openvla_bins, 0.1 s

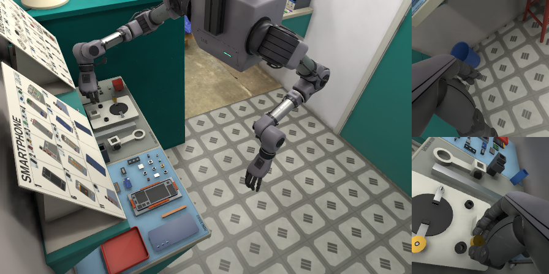R -522 -184 1392, -7 59 81, 18 80 -57, 16, tips 15 29 124, 22 60 125, 5 62 125, -12 43 56, -28 40 51. L 226 166 1269, 26 53 80, 75 -64 18, 96, tips 15 12 123, 26 -105 124, 5 -106 125, -16 -106 122, -40 -102 103. Base. Camera 1857, 5 -68 -73

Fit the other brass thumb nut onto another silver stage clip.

136 130 125 128 119 118 5 128 128 128 128 128 128 128 128 128 128 128 128 128 128 128 128 128 128 128 128 128 255 128 128 128 128 128 128 128 128 128 128 128 128 128 128 128 128 128 128
